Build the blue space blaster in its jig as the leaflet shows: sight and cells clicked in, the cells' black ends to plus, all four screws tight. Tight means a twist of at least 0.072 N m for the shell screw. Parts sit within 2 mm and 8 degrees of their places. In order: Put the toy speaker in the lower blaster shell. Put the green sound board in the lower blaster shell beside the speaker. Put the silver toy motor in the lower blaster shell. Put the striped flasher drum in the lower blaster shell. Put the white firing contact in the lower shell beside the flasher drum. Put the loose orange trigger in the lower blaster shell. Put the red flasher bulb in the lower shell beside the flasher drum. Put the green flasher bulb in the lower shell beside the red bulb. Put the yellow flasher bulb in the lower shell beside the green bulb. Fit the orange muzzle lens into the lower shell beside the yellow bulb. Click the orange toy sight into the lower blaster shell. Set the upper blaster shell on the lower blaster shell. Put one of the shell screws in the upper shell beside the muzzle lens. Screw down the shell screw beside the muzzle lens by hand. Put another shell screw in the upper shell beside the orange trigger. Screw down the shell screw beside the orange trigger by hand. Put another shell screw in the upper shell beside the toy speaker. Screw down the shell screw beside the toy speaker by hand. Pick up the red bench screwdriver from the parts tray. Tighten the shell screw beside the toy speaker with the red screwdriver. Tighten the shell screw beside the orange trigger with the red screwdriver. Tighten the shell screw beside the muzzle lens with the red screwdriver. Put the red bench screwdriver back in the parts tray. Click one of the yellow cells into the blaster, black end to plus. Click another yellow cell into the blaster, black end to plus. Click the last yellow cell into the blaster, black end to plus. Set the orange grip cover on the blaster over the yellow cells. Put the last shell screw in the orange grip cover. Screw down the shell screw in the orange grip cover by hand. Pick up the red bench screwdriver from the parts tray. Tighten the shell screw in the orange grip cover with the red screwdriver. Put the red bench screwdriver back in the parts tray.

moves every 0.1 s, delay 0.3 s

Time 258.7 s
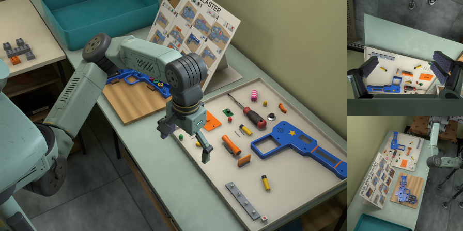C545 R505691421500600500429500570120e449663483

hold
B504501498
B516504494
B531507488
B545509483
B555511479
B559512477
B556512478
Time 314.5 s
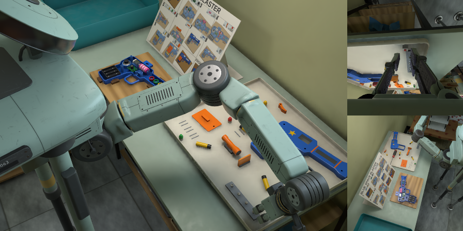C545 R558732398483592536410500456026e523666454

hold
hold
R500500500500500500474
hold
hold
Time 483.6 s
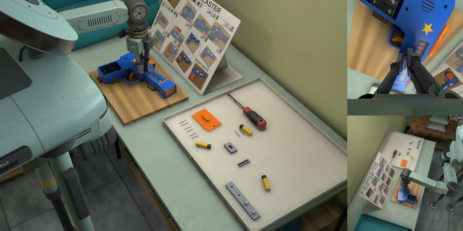C545 R467724546500600500556500583008e387666504

R497501500500561500500
R497501501500560500500
R497501502500560500500e498509501
R498501503499560500500
R498501503499559500500e500496499
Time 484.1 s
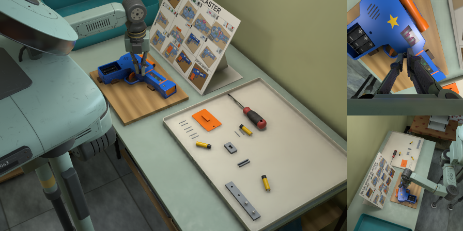C545 R465724545499600500600500503008e385676506

R499501504500560500500e499495498
R500501504500560499500
R500501504500560499500e500500500
R501500504500559500500e501496500
R502500504500559500500e501503502
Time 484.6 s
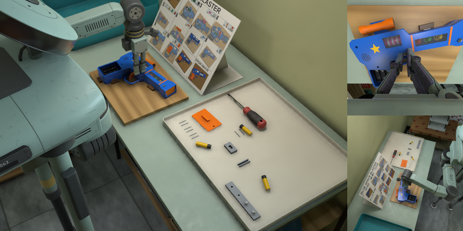C545 R463724546499600500541500409008e384677506

R503500503500559500500e502501502
R503500503500560499500e501496500
R504500502500560499500
R504500501500560500500e503507504
R504500500500558500500e503496501
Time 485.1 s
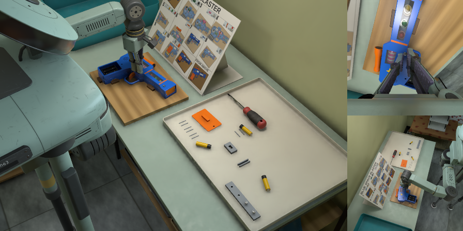C545 R463724548500600500447499415008e385678507

R504500500500559500500e501496500
R504500499500560499500e501505502
R504500498500560500500
R503500498500556500500
R502500498500535500500
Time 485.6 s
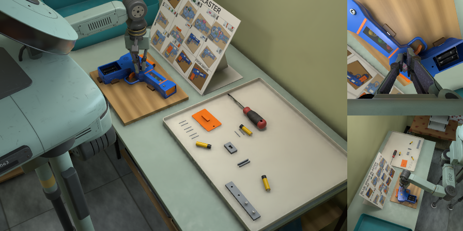C545 R465724548499600500400499506008e386677508

R501500499500514500500
hold
hold
R500500500499498500514
R500500500500494500506
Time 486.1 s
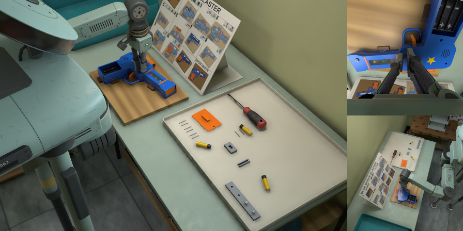C545 R466724548499600500440499580008e387681509

R499500501500475500500
R497500502500454500500
R496499502500442500500
R497499502501441499500
R497500501500440500500
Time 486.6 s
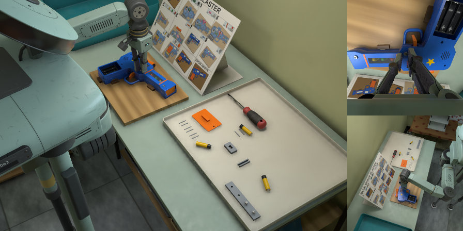C545 R467724548499600500434499575014e387680509

R497500500500441500500
R496500499500440500500
R497500498500442500500
R497500497500441500500
R498500497501440500500e499480491
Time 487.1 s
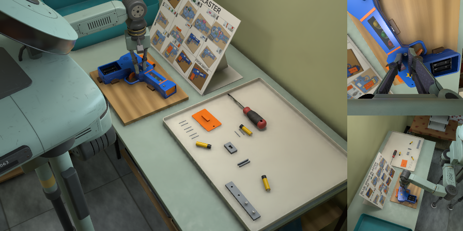C545 R465724548499600500402499482014e386674506

R498500497501440500500
R499499496500440500500e499495497
R500500496500441499500e498499498
R501501497500442499500e498504500
R501500497500441500500e500499500
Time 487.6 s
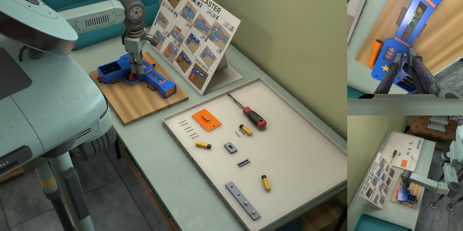C545 R463724547499600500480500402014e385665502

R502500497500441500500e501502502
R503500498500440500500e502499501
R504500499500440500500e503498501
R503499500500440500500e503500502
R503500500500441500500e503498501
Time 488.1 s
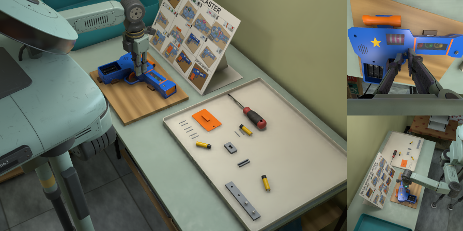C545 R464724545500600500569500428014e385665502

R503500500500441500500e502504503
R504500501500442500500
R503500502500441500500e503503504
R502500502500445500486e502503503
R502501502500461500500
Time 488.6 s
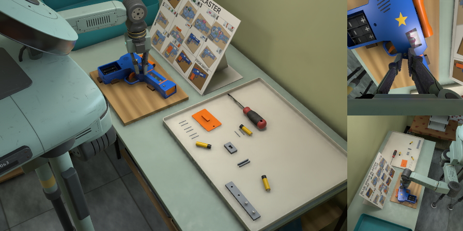C545 R465724545500600500596500527014e386665503

R501500501500482500500
R500500500500497500500
R500500500500509500500
R499500499500530500500
R498500498500548500500
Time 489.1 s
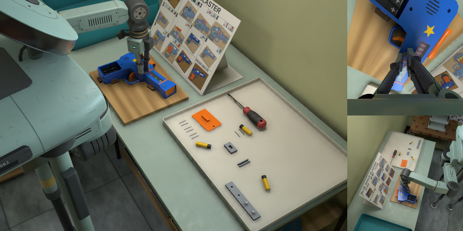C545 R467725546500600500540500592008e387665504

R497500498500557500500
R497500499500559500500e496522505
R497500500500560500500
R497500501500560500500
R497500501500561499500
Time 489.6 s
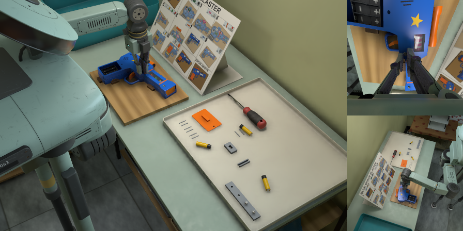C545 R466725545500600500584500554007e386669505

R497500502500559499500e497509500
R498500503500558500500e499499499
R498500503500558500500
R499500504500560500500e500504501
R500500504500559500500e500495499
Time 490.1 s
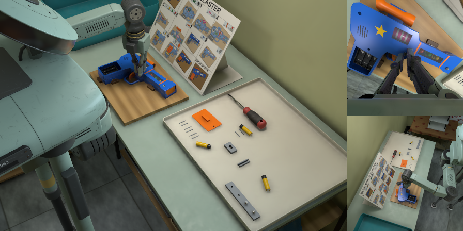C545 R464725545500600500587500450007e384678506

R501500504500560500500e501496500
R501500504500559500500e501504502
R502500504500559500500e502497501
R503500503500559499500e503496501
R503500503500560499500
